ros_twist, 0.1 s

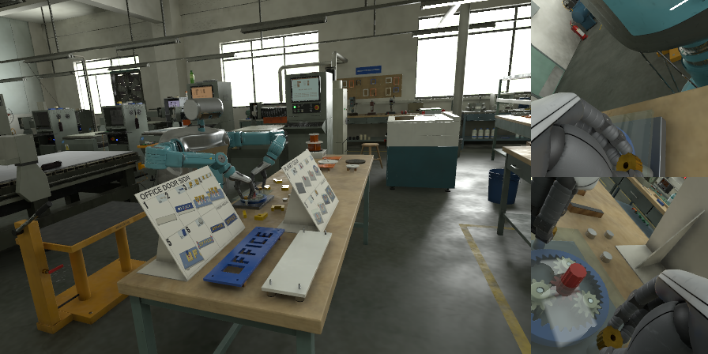R 489 -114 62, 1 8 -100, 79 62 5, 16, tips 14 32 123, 21 65 125, 4 62 123. L 452 53 64, 3 1 -100, 62 78 3, 18, tips 17 -30 124, 21 -62 125, 5 -62 125. Base. Camera 1463 -1293 518, -57 79 -23, 82 57 -6

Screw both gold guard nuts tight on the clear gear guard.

right_twist: {linear: {x: 0.000, y: 0.000, z: 0.000}, angular: {x: 0.04, y: 0.13, z: -1.79}}
right_gripper: {position: 0.001}
right_thumb: {thumb_x: 0.000, thumb_y: 0.000, thumb_z: 0.000}
right_index: {index_x: 0.000, index_y: 0.000, index_z: 0.000}
right_middle: {middle_x: 0.000, middle_y: 0.000, middle_z: 0.000}
left_twist: {linear: {x: 0.000, y: 0.000, z: 0.000}, angular: {x: 0.05, y: 0.03, z: -1.84}}
left_gripper: {position: 0.003}
left_thumb: {thumb_x: 0.000, thumb_y: 0.000, thumb_z: 0.000}
left_index: {index_x: 0.000, index_y: 0.000, index_z: 0.000}
left_middle: {middle_x: 0.000, middle_y: 0.000, middle_z: 0.000}
cmd_vel: {linear: {x: 0.000, y: 0.000}, angular: {z: 0.00}}
